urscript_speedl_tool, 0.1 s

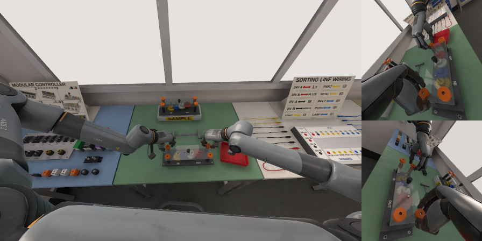R 153 607 310, 0 100 -2, -86 1 52, 21, tips 15 28 123, 25 66 125, 6 65 124, -13 41 60. L -73 607 303, -1 100 1, -81 0 -58, 32, tips 17 -22 124, 26 -71 125, 6 -70 124, -13 -40 65. Base. Camera 1506, 0 78 62, 100 0 0

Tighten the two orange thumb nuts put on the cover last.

speedl(in_tool([0.000, 0.000, 0.000, -0.01, 0.02, 1.86]), a=5) # right
rq_move(241) # right
set_thumb([0.000, 0.000, 0.000]) # right
set_index([0.000, 0.000, 0.000]) # right
set_middle([0.000, 0.000, 0.000]) # right
set_ring([0.000, 0.005, -0.012]) # right
speedl(in_tool([0.004, -0.006, -0.001, 0.02, 0.01, -1.84]), a=5) # left
rq_move(171) # left
set_thumb([0.000, 0.000, 0.000]) # left
set_index([0.000, 0.000, 0.000]) # left
set_middle([0.000, 0.000, 0.000]) # left
set_ring([0.000, 0.000, 0.000]) # left
set_base([0.000, 0.000, 0.00])
